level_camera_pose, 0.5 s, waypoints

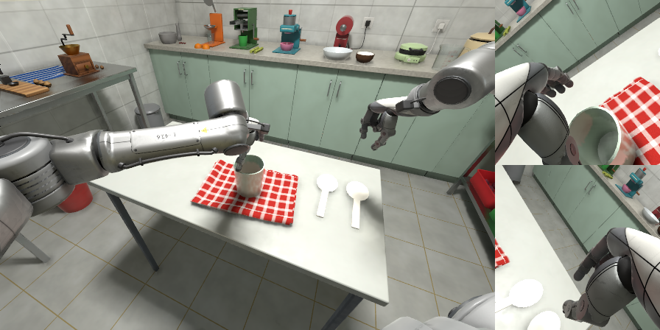R 331 311 488, -1 100 8, -16 -8 98, 18, tips 15 27 134, 17 75 135, 7 47 80, -11 43 71. L 11 377 516, 2 100 4, -35 4 -94, 104, tips 7 26 126, 25 -127 126, 6 -128 126, -12 -128 122. Head -21 39. Camera 534, 0 63 77, 100 0 0
R583578372499600508484492598018t500500500i500500500m500500500r500500500 L503594379502600504465504406104t500500500i500500500m500500500r500500500 E500500

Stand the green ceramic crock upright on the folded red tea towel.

Rr500500499 L485583372501600505475505403104t500500499i500500499
